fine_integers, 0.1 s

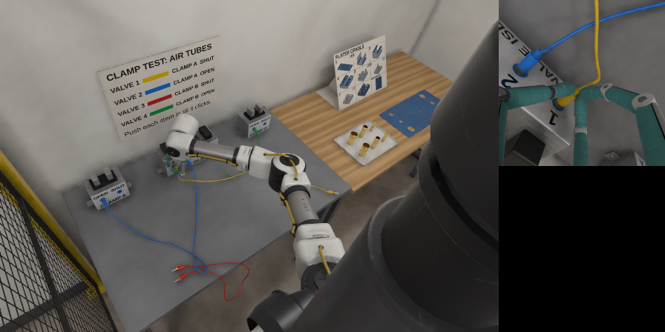R 746 -220 916, 22 8 -97, -34 94 0, 3, tips 0 -15 198, 2 2 200, -6 2 201. Base. Camera -12 76 1955, 47 -42 -78, -59 -81 8
74619,-21958,91596,-5025,28688,643,313,0,-1505,19763,216,201,20016,-567,162,20079,0,0,0

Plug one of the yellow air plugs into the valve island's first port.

75368,-21791,91894,-5122,28536,634,784,0,-1229,19721,-839,-450,19530,779,-468,19530,8,-1,-2
